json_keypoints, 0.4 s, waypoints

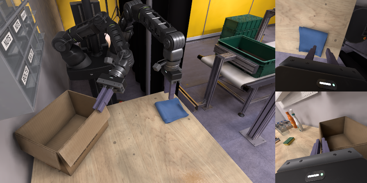R 686 -108 150, 67 -66 -35, -70 -71 0, 10. L 630 233 72, 1 0 -100, -100 6 -1, 41. Camera 1176 -117 592, -74 26 -62, 35 94 -3
{"right": {"points": [605.8, -28.7, 191.6, 696.6, -96.9, 150.1, 675.6, -118.3, 150.1]}, "left": {"points": [628.4, 232.9, 192.1, 599.6, 235.0, 71.7, 660.1, 231.3, 72.5]}}

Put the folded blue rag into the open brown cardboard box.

{"right": {"points": [600.4, -26.4, 190.6, 689.8, -95.9, 149.6, 676.1, -110.6, 149.6]}, "left": {"points": [628.8, 232.5, 191.5, 599.6, 234.8, 71.3, 660.1, 231.1, 71.8]}}
